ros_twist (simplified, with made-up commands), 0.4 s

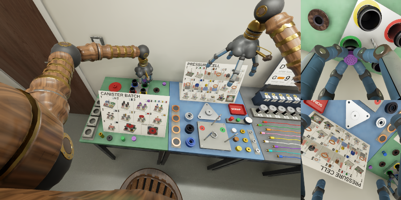R 751 -215 1236, 0 0 -100, 0 100 0, 195, tips 0 -110 179, 109 0 179, 0 109 179, -109 0 179. L 790 294 943, 8 3 -100, -98 17 -8, 24, tips 0 21 179, 21 0 179, 1 -23 178, -22 0 178. Base. Camera 108 23 1719, 54 18 -82, 31 -95 0

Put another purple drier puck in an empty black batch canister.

right_twist: {linear: {x: 0.000, y: 0.001, z: 0.000}, angular: {x: 0.00, y: 0.00, z: 0.00}}
right_gripper: {position: 0.195}
right_thumb: {thumb_x: 0.000, thumb_y: 0.000, thumb_z: 0.000}
right_index: {index_x: 0.000, index_y: 0.000, index_z: 0.000}
right_middle: {middle_x: 0.000, middle_y: 0.000, middle_z: 0.000}
right_ring: {ring_x: 0.000, ring_y: 0.000, ring_z: 0.000}
left_twist: {linear: {x: 0.006, y: -0.003, z: -0.001}, angular: {x: 0.00, y: 0.00, z: 0.00}}
left_gripper: {position: 0.009}
left_thumb: {thumb_x: 0.000, thumb_y: 0.000, thumb_z: 0.000}
left_index: {index_x: 0.000, index_y: 0.000, index_z: 0.000}
left_middle: {middle_x: 0.000, middle_y: 0.000, middle_z: 0.000}
left_ring: {ring_x: 0.000, ring_y: 0.000, ring_z: 0.000}
cmd_vel: {linear: {x: 0.000, y: 0.000}, angular: {z: 0.000}}
